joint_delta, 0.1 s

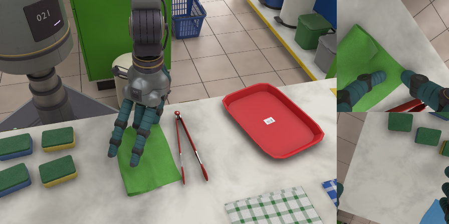R joints 43 26 3 97 -23 46 -96, 522 -663 276, 0 0 -100, 34 94 0, 202, tips 0 -119 232, 37 116 235, 0 116 235, -37 116 235. L joints -12 74 9 82 -45 38 -30, 695 -114 30, 0 -3 -100, -10 99 -3, 29, tips 0 31 232, 37 -163 207, 0 -26 235, -37 -164 207. Torso joints 237. Camera 1102 -658 797, -37 58 -72, 85 53 0

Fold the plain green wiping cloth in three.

R500500500499500501500500t500500500i500500500m500500500r500500500 L500505502496500496499490t500495500i500499500m500506500r500500501
